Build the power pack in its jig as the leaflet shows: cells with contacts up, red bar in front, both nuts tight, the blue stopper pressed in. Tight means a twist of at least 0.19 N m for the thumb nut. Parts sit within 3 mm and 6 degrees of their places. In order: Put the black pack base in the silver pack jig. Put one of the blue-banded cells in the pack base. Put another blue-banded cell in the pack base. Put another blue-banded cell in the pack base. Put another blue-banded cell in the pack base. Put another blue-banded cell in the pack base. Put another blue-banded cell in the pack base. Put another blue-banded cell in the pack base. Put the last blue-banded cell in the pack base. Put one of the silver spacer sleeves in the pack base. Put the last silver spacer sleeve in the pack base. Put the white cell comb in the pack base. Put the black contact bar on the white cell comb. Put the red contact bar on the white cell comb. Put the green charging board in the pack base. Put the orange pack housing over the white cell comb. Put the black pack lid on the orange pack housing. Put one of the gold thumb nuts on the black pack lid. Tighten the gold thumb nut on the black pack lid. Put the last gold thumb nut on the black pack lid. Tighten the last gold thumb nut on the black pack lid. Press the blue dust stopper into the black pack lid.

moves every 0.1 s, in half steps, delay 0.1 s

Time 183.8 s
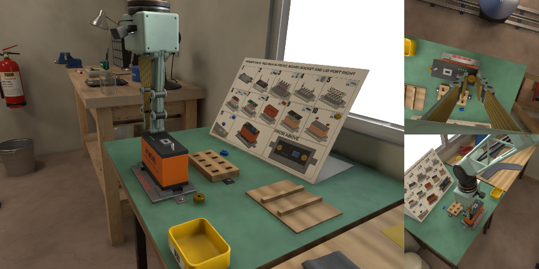C520 R467544407502600498451503587024e391375380

R501498502500544500500
R500500500500530500500
R500500500500516500500
hold
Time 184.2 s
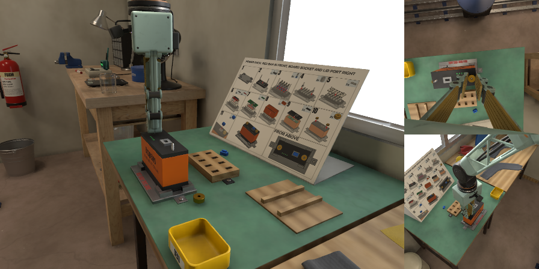C520 R468544408501600497478503597024e391375380

hold
R500498500500512500500
R500498500500524500500
R500498500500538500500
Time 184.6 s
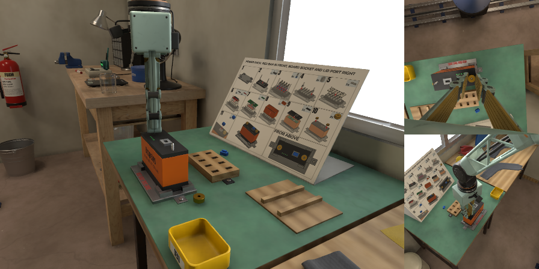C520 R468544408501600497485503599024e391375380

R500498500500550500500
R498498501500560500500
R497498499500566500500
R498498501500570500500
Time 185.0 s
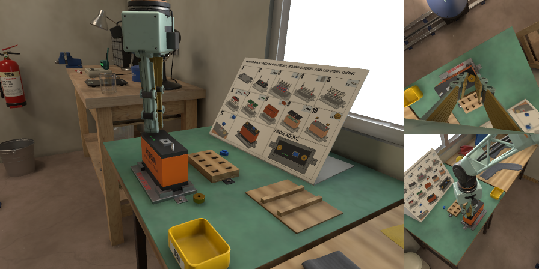C520 R468544408500600497523503597024e391375380

R500498500500570500500
R500498500500568500500
R499498498500568500500
R499498498500564500500
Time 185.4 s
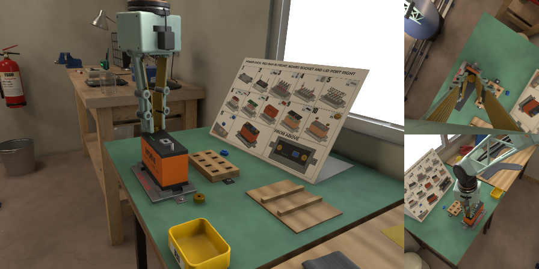C520 R469544408498600497568503573024e391375380

R502498499500556500500
R502498499500544500500
R500498500500532500500
R499498498500516500500
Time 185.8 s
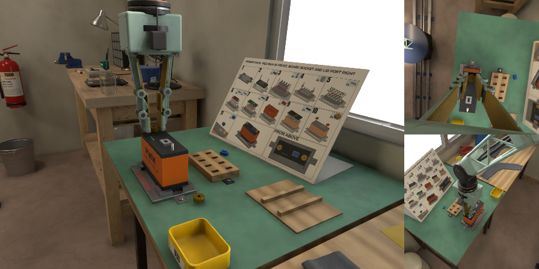C520 R470544407497600498591503542024e391375380

hold
R500498500
hold
hold
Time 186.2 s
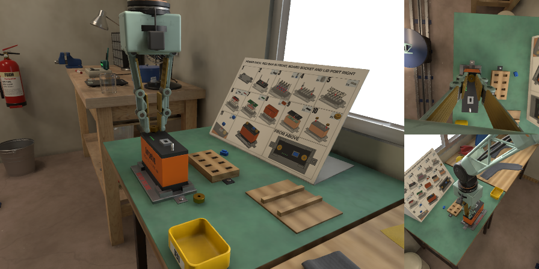C520 R470544407497600499592503538024e391375379

hold
hold
R500496500
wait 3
R500498500499512498500
R498498501500526500500
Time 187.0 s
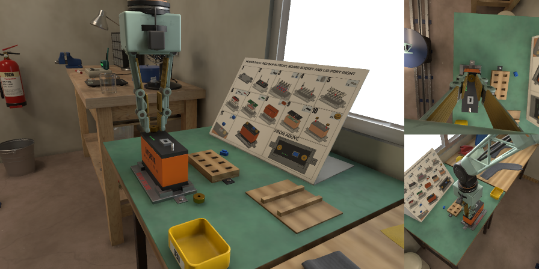C520 R470544407497600499593503538024e391375379

R498498501500540500500
R500498500500550500500
R500498500500560500500
R500498500500566500500
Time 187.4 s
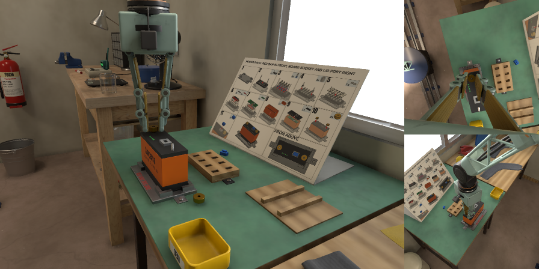C520 R470544407497600499600503506024e391375380

R500498500500568500500
R501498502500570500500
R501498502500570500500
R500498500500568500500
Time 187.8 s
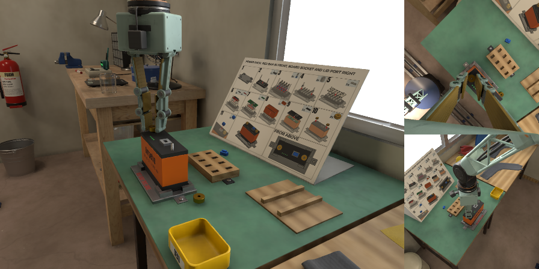C520 R470544406497600501590503456024e391375380

R500496500500562500500
R502496499500556500500
R500498500500544500500
R500498500499532498500
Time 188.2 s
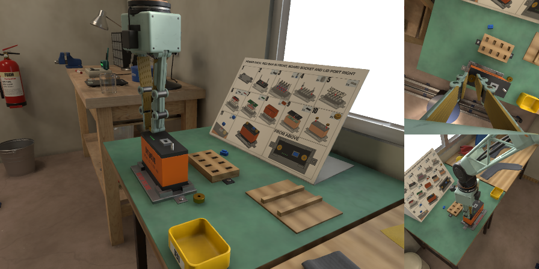C520 R470544405497600502562504422024e391375380

R500498500499516498500
hold
hold
R500498500500500500515
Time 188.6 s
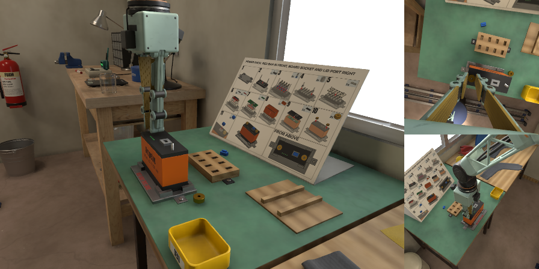C520 R470544405498600502554503416024e391375380

R500498500500500500510
hold
hold
hold
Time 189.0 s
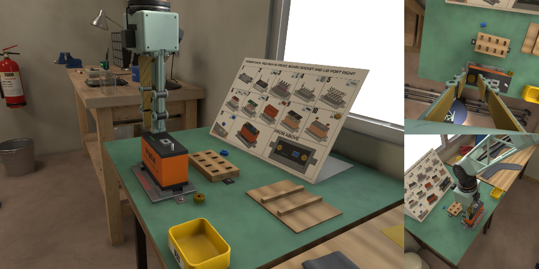C520 R470543405498600502554503416035e391375380

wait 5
R500502500
hold
hold
hold
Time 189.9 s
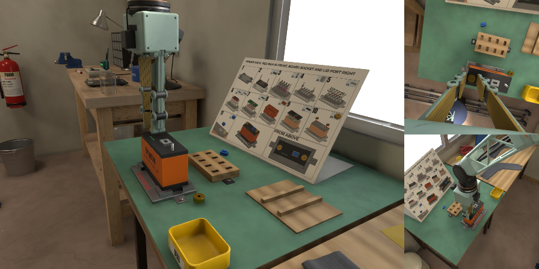C520 R470544405498600502554503416034e391375380

R500500500500486500500
R497500499500468500500
R497500499500450500500
R500500500500436500500
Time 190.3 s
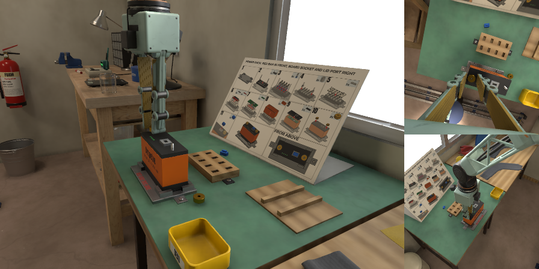C520 R470544405497600502563503422034e391375380

R502500499500426500500
R500500500500420500500
R500498500500418500500
R500500500500418500500
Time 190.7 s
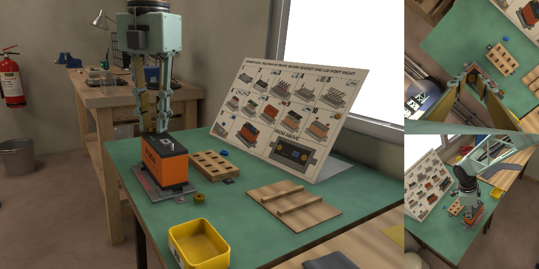C520 R470544406497600500593503464034e391375380

R500500500500416500500
R500500500500416500500
R500500500500418500500
R500500500500418500500
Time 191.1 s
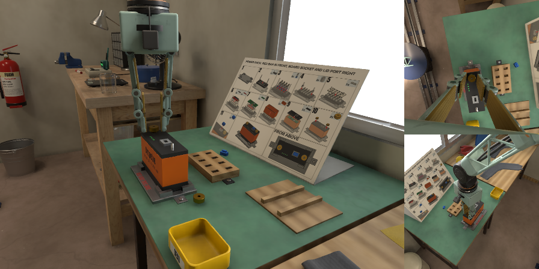C520 R470544407497600499597503526034e391375380

R500500500500416500500
R500500500500416500500
R499500498500418500500
R500500500500418500500
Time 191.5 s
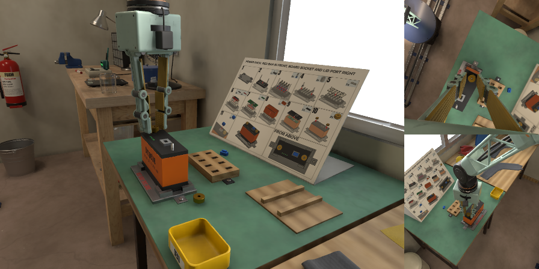C520 R469544407499600497564503577034e391375380

R500500500500418500500
R500502500498418501500
R500502500498418501500
R501500502500418500500
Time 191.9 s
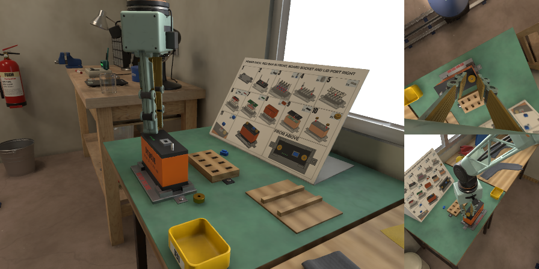C520 R468544407500600497508503600034e391375380

R500498500500418500500
R500498500500416500500
R500500500500416500500
R500502500500418500500
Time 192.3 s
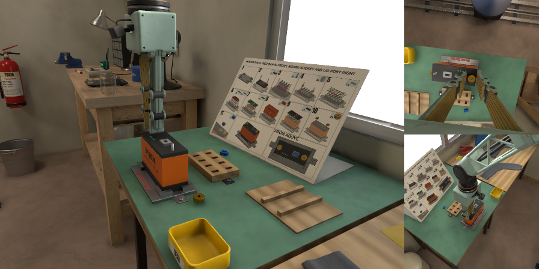C520 R467544407502600497448503586034e391375380

R500500500500418500500
R500500500500418500500
R500500500500418500500
R500500500500418500500
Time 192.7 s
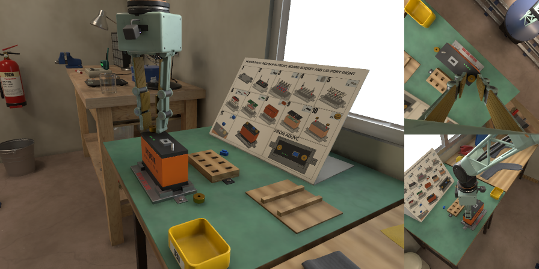C520 R467544406503600499408503540034e391375380

R500500500500416500500
R500500500500416500500
R502500499500418500500
R502500499500418500500
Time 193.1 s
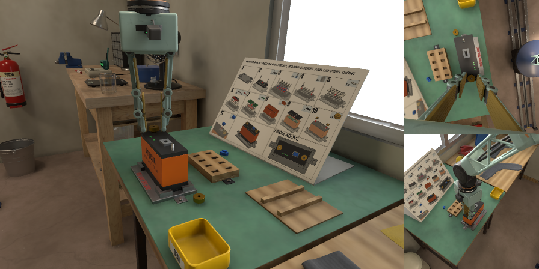C520 R467544405503600501402503479034e391375380

R500500500500418500500
R498500501500418500500
R498500501500418500500
R500500500500416500500
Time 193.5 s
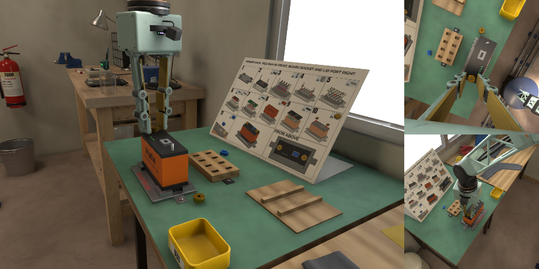C520 R467544404502600503432503426034e391375380

R500500500500420500500
R500500500500426500500
R500500500500440500500
R500502500500460500500
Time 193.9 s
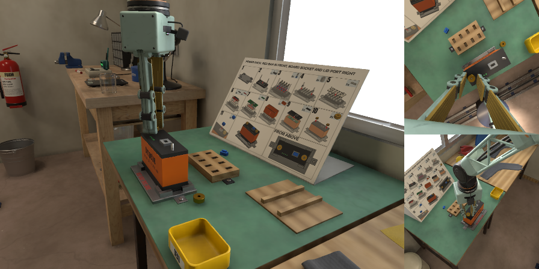C520 R468544404500600503485503401034e391375380

R500504500500482500500
R500502500500494500500
hold
hold
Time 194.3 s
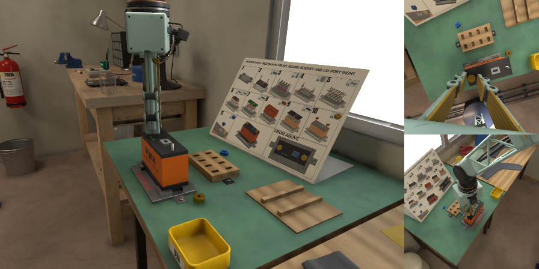C520 R469544404499600503505503400034e391375380

R500500500500502500485
hold
hold
hold
hold
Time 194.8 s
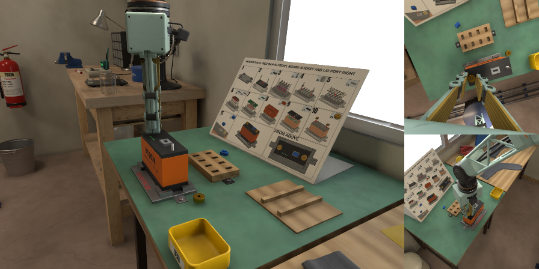C520 R469544404499600503504503400024e391375380

hold
R500500500500500500494
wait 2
R500500500500512500500
R500500500500528500500
R500500500500544500500
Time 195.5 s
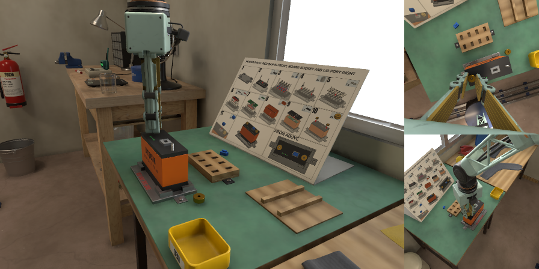C520 R469544404500600503498503400023e391375380

R500500500500556500500
R500500500500568500500
R500500500500574500500
R500500500500576500500
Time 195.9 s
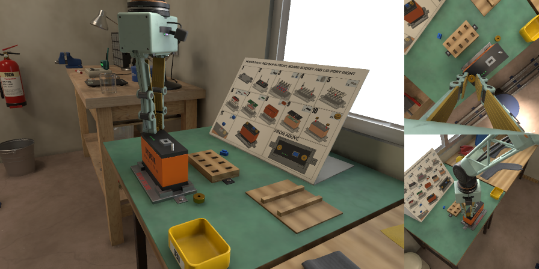C520 R468544404501600503455503411023e391375380

R500500500500578500500
R500500500500578500500
R500498500500576500500
R500498500500572500500
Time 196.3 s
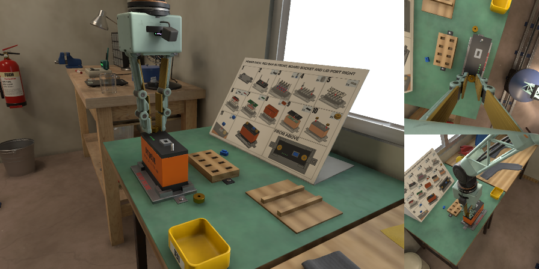C520 R467544405502600502413503450023e391375380

R500498500500564500500
R500498500500550500500
R500498500500534500500
R500498500500518500500
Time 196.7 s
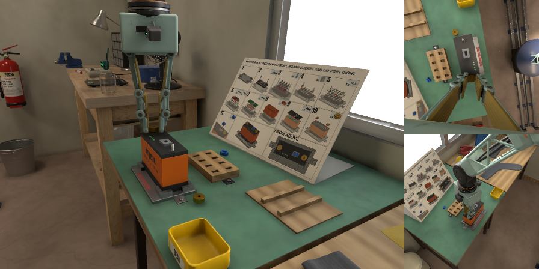C520 R467544405503600501400503491023e391375380

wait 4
R500496500
hold
hold
hold
R500496500500512500500
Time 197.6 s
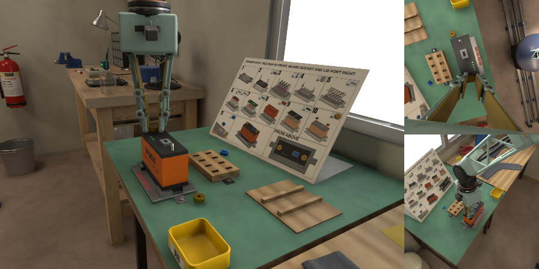C520 R467544406503600501400503496023e391375380

R500496500500526500500
R500498500500540500500
R500498500499550498500
R500498500499560498500
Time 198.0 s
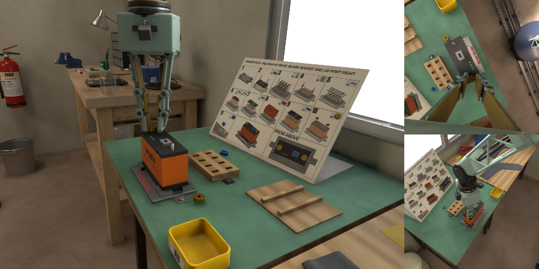C520 R467544406503600500402503518023e391375380

R498498501500566500500
R500498500500568500500
R500498500500568500500
R500498500500570500500
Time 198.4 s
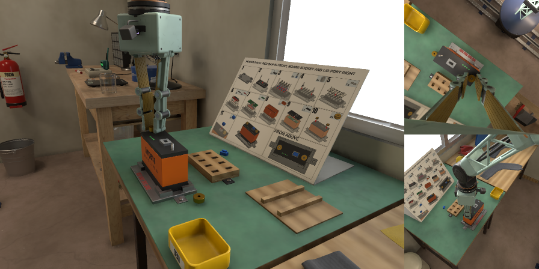C520 R467544407503600498422503562023e391375380

R500498500500568500500
R500498500500564500500
R500498500502556499500
R500498500502544499500
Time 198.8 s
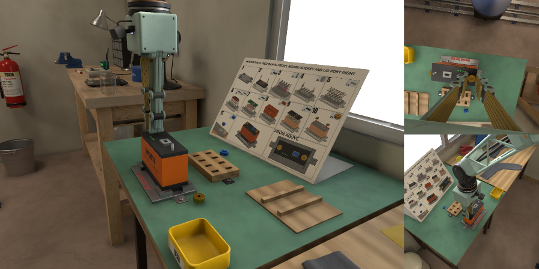C520 R467544407502600497460503592023e391375380

R500498500500532500500
R500498500500516500500
hold
R500498500500500500500
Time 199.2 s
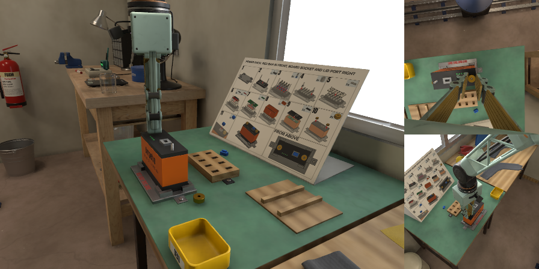C520 R468544408501600497478503598023e391375380

hold
R500498500500502500500
R499498498500512500500
R499498498500524500500
